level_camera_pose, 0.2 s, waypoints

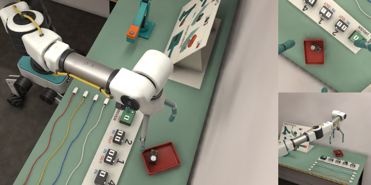R 81 888 410, 4 100 -2, 21 1 98, 142, tips 0 -78 199, 67 38 200, -67 38 200. Camera 1095, 5 86 51, 100 -6 0
R520722353504600498521501598142t500500500i500500500m500500500

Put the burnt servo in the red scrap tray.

R518714356500600500521500598170t500484500i514509500m486509500
